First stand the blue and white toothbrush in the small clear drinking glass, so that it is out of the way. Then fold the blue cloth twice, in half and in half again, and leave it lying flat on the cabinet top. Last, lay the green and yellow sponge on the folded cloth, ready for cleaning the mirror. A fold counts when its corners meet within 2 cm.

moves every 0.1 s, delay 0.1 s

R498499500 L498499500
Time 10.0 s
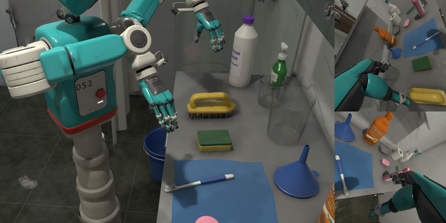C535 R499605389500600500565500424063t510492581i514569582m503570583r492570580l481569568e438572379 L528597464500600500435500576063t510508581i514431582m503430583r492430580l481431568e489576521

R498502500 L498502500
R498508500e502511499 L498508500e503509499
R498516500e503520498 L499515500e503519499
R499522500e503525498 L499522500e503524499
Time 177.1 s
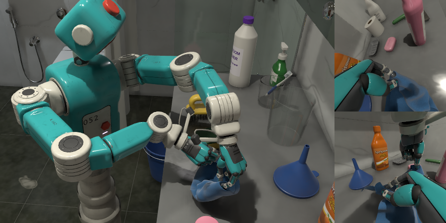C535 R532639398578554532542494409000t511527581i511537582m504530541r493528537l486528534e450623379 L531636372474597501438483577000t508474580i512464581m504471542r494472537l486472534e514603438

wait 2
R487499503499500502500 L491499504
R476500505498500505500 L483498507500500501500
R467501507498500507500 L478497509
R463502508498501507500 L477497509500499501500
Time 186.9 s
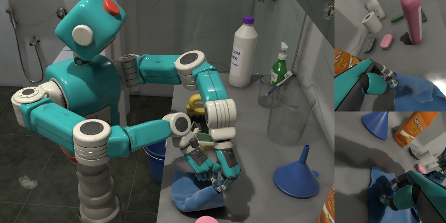C535 R525660400508599509573500432012t510516582i510546583m504529549r494526544l486526539e459621388 L528640374467594497437480575000t508474581i511464582m504470542r494472537l486472534e517604442

hold
hold
R498502501
R498505501
R498506500e500510501
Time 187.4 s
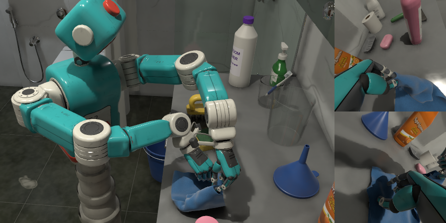C535 R525660400508599509573500432016t510513582i510549583m504529549r494526544l486526539e459621388 L528640374467594497437480575000t508474581i511464582m504470542r494472537l486472534e517604442

R498506500e500512501
R498504500e500509501
hold
Rt500500501
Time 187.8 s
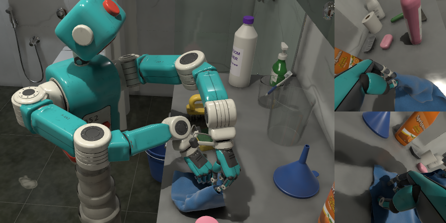C535 R525662400508599509573500432016t510513582i510549583m504529549r494526544l486526539e459624389 L528640374467594497437480575000t508474581i511464582m504470542r494472537l486472534e517604442

hold
Ri500499500
Rt501506499i501493499m500500499r500500499
Rt501512497i501487497m500500498r500500498l501500498
Rt501516496i502485496
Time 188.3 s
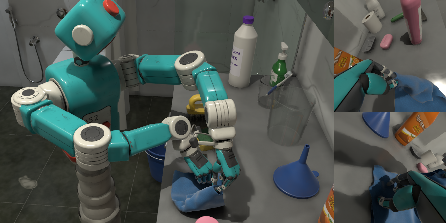C535 R525662400508599509573500432013t510515582i510545582m504529549r494526543l486526539e459624389 L528640374467594497437480575000t508474581i511464582m504470542r494472537l486472534e517605442

Rm500500498r500500498
Rt500508498i501494498m500500498r500500498l500500498
Rt500505499i500496499m500500498
Rt500505499i500496499m500500498r500500498
Ri500496499m500500498r500500498l500500498
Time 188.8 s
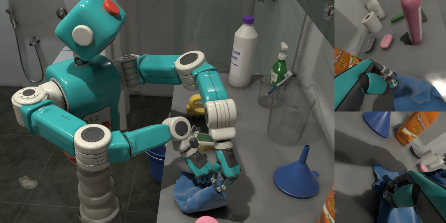C535 R525663400508599509573500432000t511528579i512533579m505529546r494526540l486526536e459624389 L528640374467594497437480575000t508474581i511464582m504470542r494472537l486472534e517604442

Rt501505498i501495498m500500498
Rt501506498m500500498r500500498l500501499
Rm500500498r500501499
hold
Ri501494498l500501499
Rm500501499
Rr499501499
Rt501507497i501493497
hold
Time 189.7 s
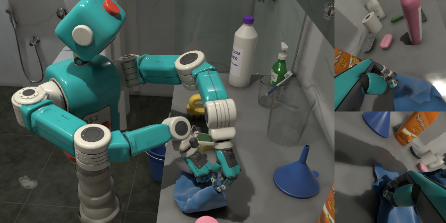C535 R525663400508599509573500432000t511528580i512534581m505530541r493528537l486527534e459624389 L528640374467594497437480575000t508474581i511464582m504470542r494472537l486472534e517604442

Rr500501499
Rt501508497
R498497501i501492497
R497492501
R496489501
R496488501t502507497i499492496
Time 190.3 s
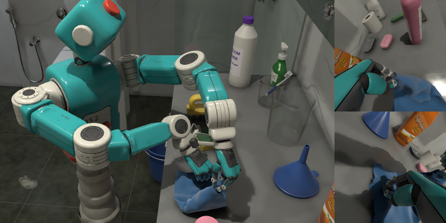C535 R525661400508599509573500432000t510530580i515533581m505530541r493528537l486527533e459624388 L528641374467594497437480575000t508474581i511464582m504470542r494472537l486472534e517604442

R497487501t502507497
R498501500t501498503i496501502m499499508r500498507l500498506
Ri495504503
Rt501497503i496502501m500499506
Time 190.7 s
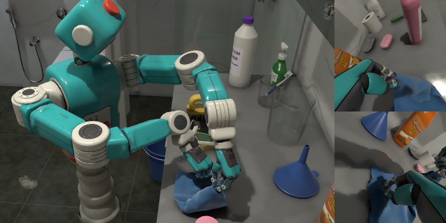C535 R525659400508599509573500432000t508530581i515532582m504529545r493527540l486526536e459622388 L528640374467594497437480575000t508474581i511464582m504470542r494472537l486472534e517604442

Rt502501500i498497499
Rt503509496i501491496m500500499r500500499l501501499
Rt504512495i502488495m500500498
Rt503505498i501494498
Rt504491501i499509501m500500501r500500501l500500501
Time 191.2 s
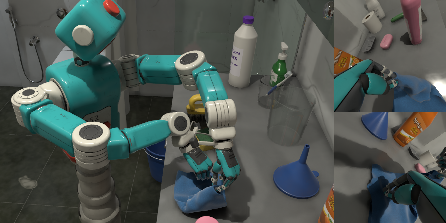C535 R525659400508599509573500432000t506531581i512530582m504529548r493526542l486526538e459622388 L528640374467594497437480575000t508474581i511464582m504470542r494472537l486472534e517604442

Rt504481501i498519501
Rt504482501i498520501
Ri499513499
hold
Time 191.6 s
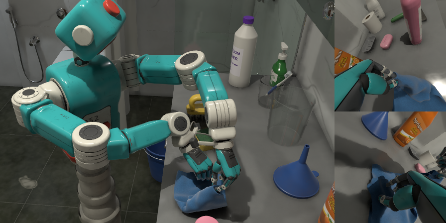C535 R525659400508599509573500432015t510513582i510548584m504529549r493526543l486526539e459622388 L528640374467594497437480575000t508474581i511464582m504470542r494472537l486472534e517604442

hold
hold
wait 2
R498503500501501499500
R497507501502502498500
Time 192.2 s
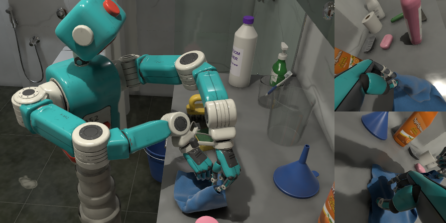C535 R525660400508599509573500432020t510510582i510551583m504529549r493526543l486526539e459622388 L528640374467594497437480575000t508474581i511464582m504470542r494472537l486472534e517604442

R497509500502503497500
R498509500502503497500
R498506500
R498505500501501500500
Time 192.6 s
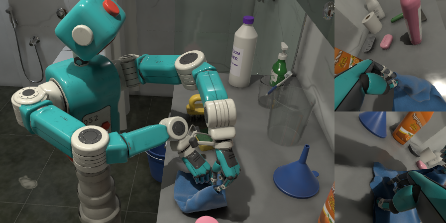C535 R524662401513599512570500429020t510510582i510551583m504529549r493526543l486526539e458625387 L528640374467594497437480575000t508474581i511464582m504470542r494472537l486472534e517604442

hold
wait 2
Rt500504500i500496500
R499503500t500505500i500495500
R499502500t501511499i501490498m500500498r500500499l500500499
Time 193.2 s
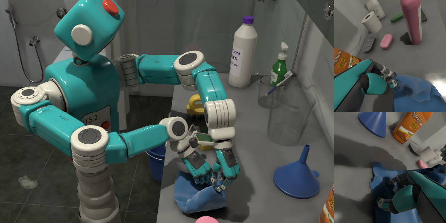C535 R524662400512598512570500429019t510510582i510551583m504529549r493526543l486526539e458625387 L528641374467594497437480575000t508474581i511464582m504470542r494472537l486472534e517605442

Rt501516497i502485496r500500498l500500498
R498501501t500515496i501487496m500500498
Rt500511497i501491498m500500498r500500498
Rt500507498i500494499m500500498r500500498l501500498
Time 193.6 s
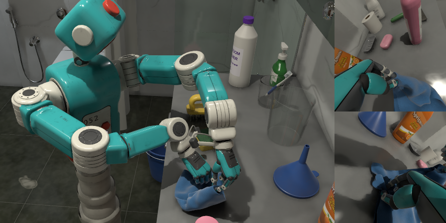C535 R525663400512598512570500429000t511524579i511537580m504529547r493526542l486526537e458625387 L528641374467594497437480575000t508474581i511464582m504470542r494472537l486472534e517605442

R498500501m500500498
R498501501t500507498i501493498m500500498r500500498
Rm500500498l500500498
R498501500m500500498r500500498
Rt501508498i501492497
Rr500501499l500501499
R498502500i501491497m500501499
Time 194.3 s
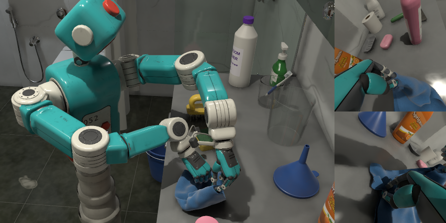C535 R525663400512598512570500429000t511526580i511537581m504529542r494526538l486526534e458625387 L528640374467594497437480575000t508474581i511464582m504470542r494472537l486472534e517604442

R498502500t501509497
Rr500501499l500501500
Ri502490496
Rt501510496
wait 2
R498495501
R497490502
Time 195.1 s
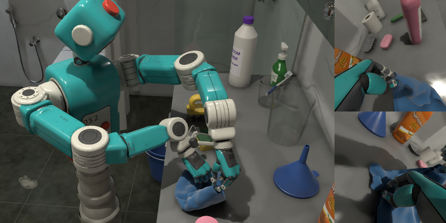C535 R525662400512598512570500429000t511525581i512536582m504530542r494528537l486528534e458625387 L528641374467594497437480575000t508474581i511464582m504470542r494472537l486472534e517605442

R497487502
R497487501
R497486500
R497487500
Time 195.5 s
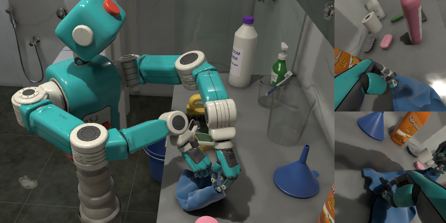C535 R524658401512599512570500429000t511525581i512536582m504530542r494528537l486528534e458622387 L528640374467594497437480575000t508474581i511464582m504470542r494472537l486472534e517604442

R498491500
hold
hold
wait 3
R500505500501502498500
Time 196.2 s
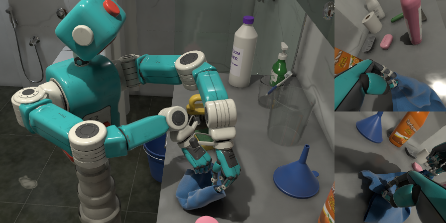C535 R524655401512599512570500429000t511525581i512536582m504530542r494528537l486528534e458620387 L528640374467594497437480575000t508474581i511464582m504470542r494472537l486472534e517604442

R501510500502505496500
R501511500502506496500
R501511500502505496500
R500511499501504497500i501490495
